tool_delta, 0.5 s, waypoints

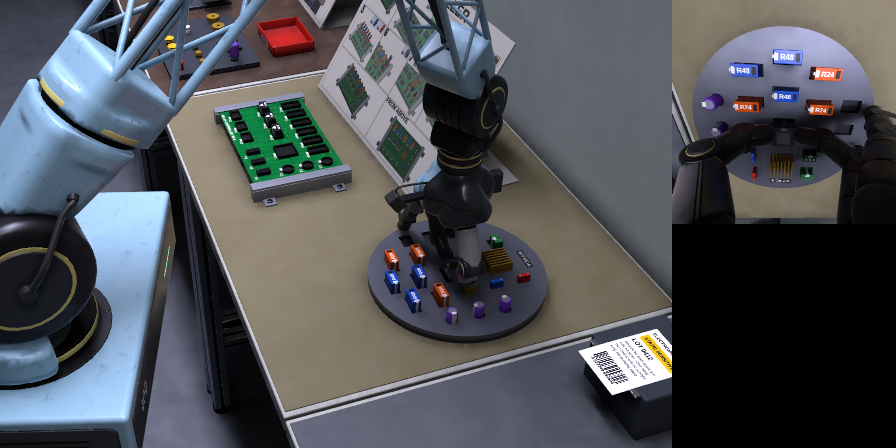R 162 885 1030, 0 100 0, -29 0 96, 22, tips 0 -24 158, 30 109 169, 0 22 160, -30 109 168. Camera 919, 0 62 79, 100 0 0

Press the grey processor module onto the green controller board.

R500500476500500500486t500503499i500491505m500495498r500489506
